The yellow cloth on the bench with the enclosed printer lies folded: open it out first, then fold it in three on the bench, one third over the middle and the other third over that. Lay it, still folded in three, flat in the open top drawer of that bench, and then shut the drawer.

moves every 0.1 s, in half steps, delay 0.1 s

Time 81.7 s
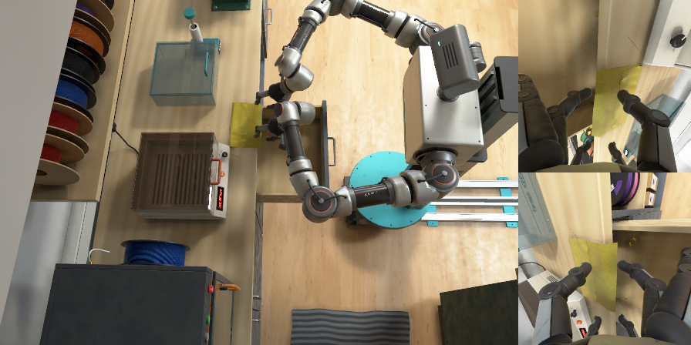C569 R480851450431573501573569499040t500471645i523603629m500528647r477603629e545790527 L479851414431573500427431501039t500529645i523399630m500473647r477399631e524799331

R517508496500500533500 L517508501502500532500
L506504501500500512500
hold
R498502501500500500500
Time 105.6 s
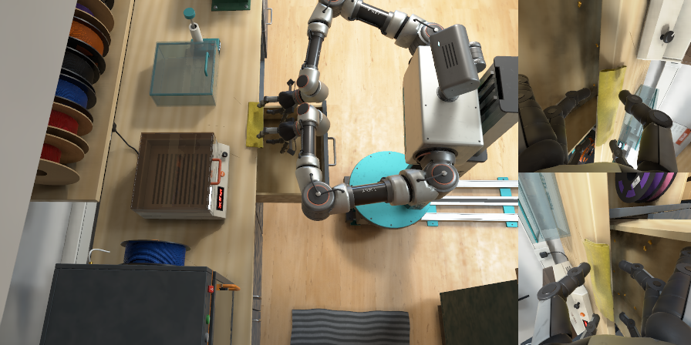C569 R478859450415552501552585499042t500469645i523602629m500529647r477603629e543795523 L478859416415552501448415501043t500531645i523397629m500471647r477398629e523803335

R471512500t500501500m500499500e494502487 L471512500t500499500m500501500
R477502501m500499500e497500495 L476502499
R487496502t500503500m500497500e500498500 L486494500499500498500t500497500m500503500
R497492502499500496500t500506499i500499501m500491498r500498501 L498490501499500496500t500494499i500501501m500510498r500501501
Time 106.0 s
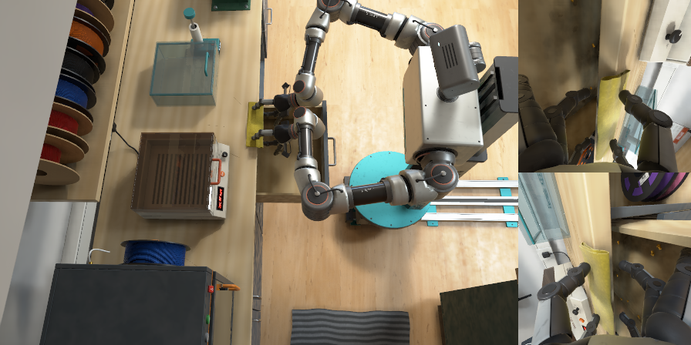C569 R473861450413550502550587499042t500469645i523602629m500529647r477603629e542795522 L473861415414550501450414500042t500531645i523397629m500471647r477398629e523804336

R504490499501500490500t500503500i500500499m500497500r500499500 L506490501501500490500t500498500i500500499m500503500r500499500
R506484498499500484500t500506499i500499500m500492498r500499500 L506484498500500486500t500496499i500501500m500506498r500500501
R506488498498500482500t500515496i500495504m500480494r500497503 L506488498498500482500t500486496i500504503m500519493r500505504
R504492499500500488500t500501500i500501499m500501500r500501500 L503492501500500488500t500498500i500499500m500503500r500501500
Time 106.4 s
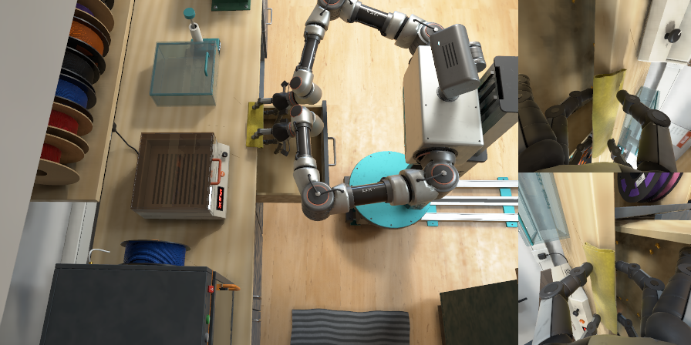C569 R474859450418557502557582498030t500474645i523601630m500522646r477601630e543792523 L474859415418557501443418501031t500527644i523399630m500478646r477398629e524802335

Ri500501499 L501498502t500491498i500500501m500512497r500503502
Ri500503498m500511503r500502498 Lt500505502i500498498m500489504r500497497
Rt500499501m500503502 L500500500t500502502m500493503
Rm500499501 Lm500492503r500498498
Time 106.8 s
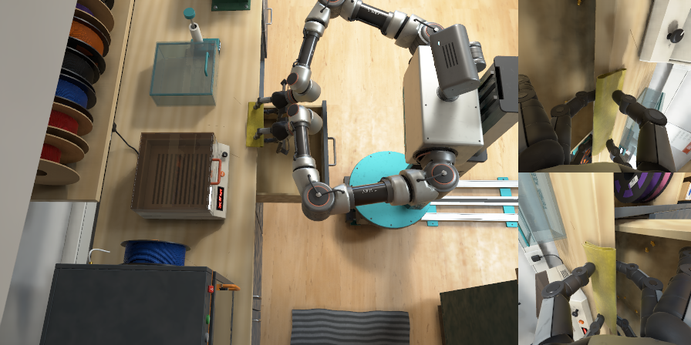C569 R474858450420560502560580499029t500476645i523603629m500523646r477602630e543791523 L474858416420560501440420501019t500521644i523399630m500484645r477400631e524802334

Lt500501501i500496496
Rr500502498 Li500496496
Rt500503500m500497500r500504497 Lt500497500i500496497m500502500r500499500
Rt500504499m500494498 Lt500494498i500498498m500508497
Rt500511496i500497502m500482493r500501499 Lt500498500i500497497m500502500
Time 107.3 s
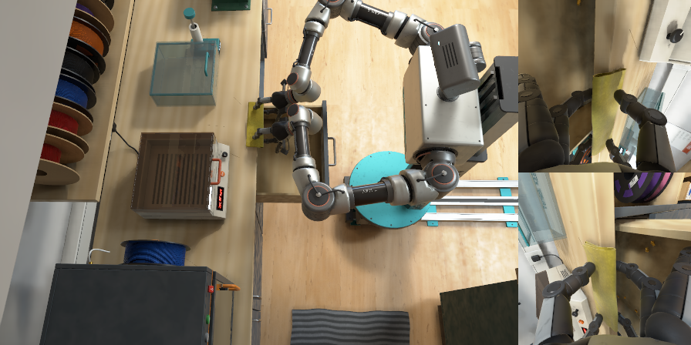C569 R474858449420560502560580499025t500478645i523603629m500520647r477600632e543791523 L474858416420560501440420501024t500522645i523400631m500480647r477397628e524801334

Rt500503499i500499500m500495498r500502498 Lt500493498i500499499m500510497r500503502
Rt500508497i500498501m500489496r500498502 Lt500499500i500498499m500500501r500501500
Rt500497502i500503498m500506504r500502498 Lt500498499m500503499r500501500
Rt500506498i500499501m500491497r500498502 Lt500491497i500504503m500513495r500503503
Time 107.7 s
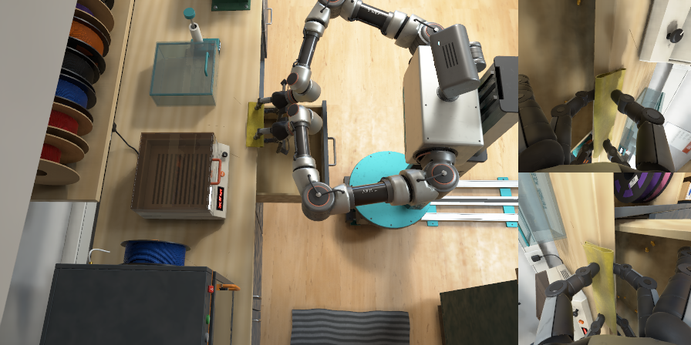C569 R474858449420560502560580499007t500485643i523600631m500509643r477601630e543791523 L474858416420560501440420501014t500518644i523397629m500486645r477399630e524801334

Rt500515494i500496503m500479490r500496503 Lt500499500i500501500m500502500r500499500
Rt500523489i500494505m500468480r500494505 Lt500493498i500501501m500510496r500502502
Rt500523488i500494505m500471481r500493505 Lt500501502i500495496m500494504r500498498
Rt500521490i500494505m500474484r500494505 Lt500494498i500496497m500509497r500501500
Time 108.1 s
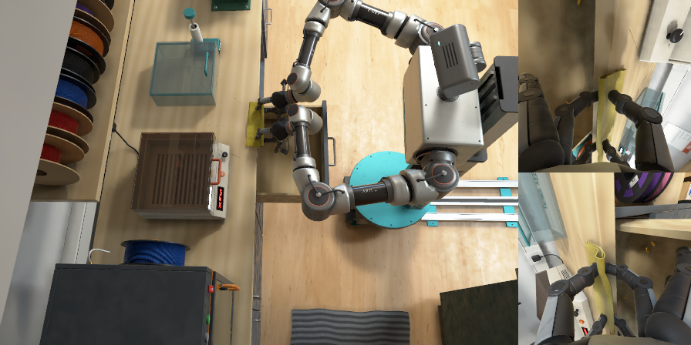C569 R474858449420560502560580499000t500487642i523597633m500505642r477597634e543791523 L474858416420560501440420501002t500513643i523402633m500494643r477400631e524801334

Rt500519491i500493505m500476486r500493505 Lt500484493i500501500m500522488r500505504
Rt500522489i500493504m500472482r500493504 Lt500475487i500506505m500535476r500506505
Rt500526486i500493504m500467477r500496503 Lt500476487i500506505r500506505
R498504501t500526485i500493504m500466475r500496502 Lt500475486i500506505m500535475r500506505
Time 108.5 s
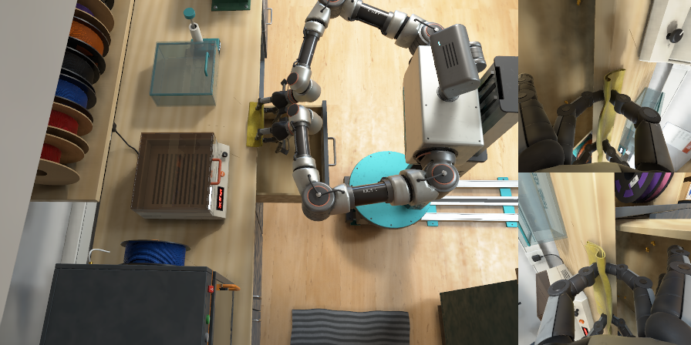C569 R474858449420560502560580499000t500488643i523589639m500505642r477588640e543791523 L474858416420560501440420501000t500512643i523403634m500495643r477404634e524801334

Rt500527485i500493504r500496502 Lt500474484i500506505m500536473r500507505
Ri500493504r500498501 Lt500473484i500506504m500537473r500507504
Ri500493503r500497502 Lr500506504
Rr500496502 Li500503502r500506504
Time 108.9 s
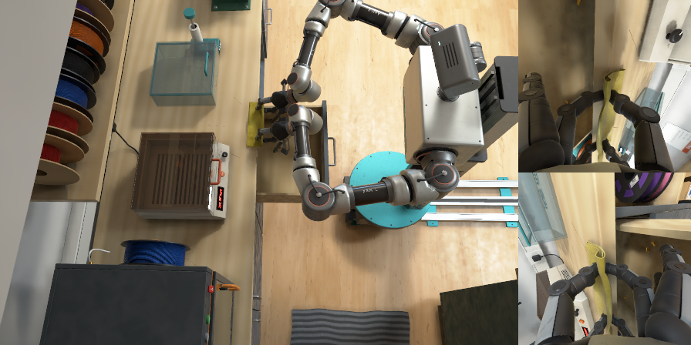C569 R474858450420560501560580499000t500488643i523582643m500505642r477585642e543791523 L474858416420560501440420501000t500512643i523410639m500495643r477412640e524801334

Rr500497501 Li500504502m500537472r500507504
Li500504502r500504502
Rr500498501
Rr500496501 Li500504502r500502501
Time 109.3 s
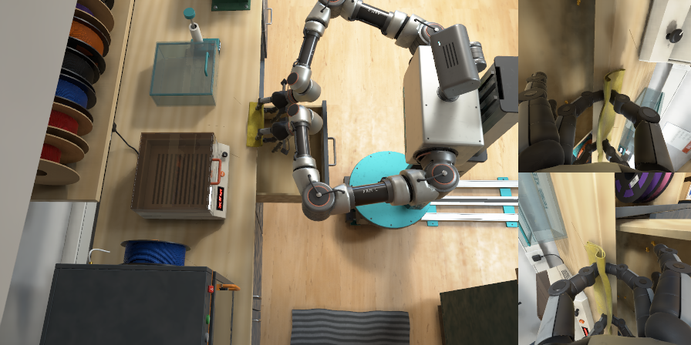C569 R474858450420560501560580499000t500488643i523577645m500505642r477582643e543791523 L474858416420560501440420501000t500512643i523415642m500495643r477418643e524801334

Rr500496502 Li500504502
Li500504502r500503501
Li500504502
hold
Li500503501r500502501
